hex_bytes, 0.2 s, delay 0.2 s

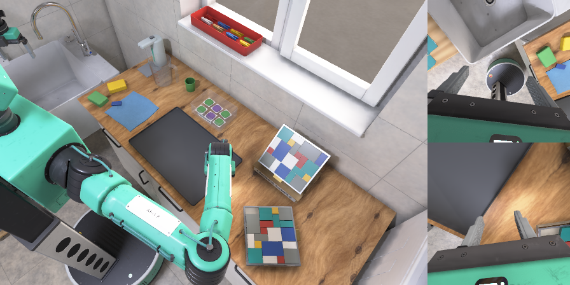R 21 982 481, 0 100 0, 100 0 0, 58. L -854 761 975, 0 100 0, 100 0 9, 110. Base. Camera 1065, 0 83 56, 100 0 0

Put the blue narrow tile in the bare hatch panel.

9B76567E18157FA7E7798800800800800800800000800800800
